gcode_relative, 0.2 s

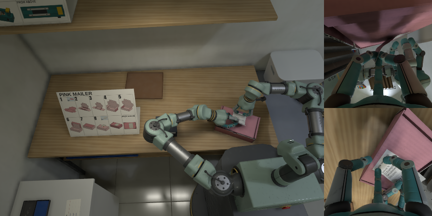R 452 -45 90, 3 -2 -100, -88 48 -4, 29, tips 0 -24 146, 19 11 145, -19 11 145. L 383 11 104, -13 -88 -45, 98 -4 -20, 0, tips 0 6 146, 5 -4 146, -6 -1 143. Base. Camera -106 439 1192, 50 -2 -86, -11 -99 -4

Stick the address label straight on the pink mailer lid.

T1 G91 G1 X0.2 Y-0.1 Z-6.5 A0.2 B0.1 C0.0 S34.1
T2 G91 G1 X0.0 Y0.0 Z0.0 A0.0 B0.0 C0.0 S20.8
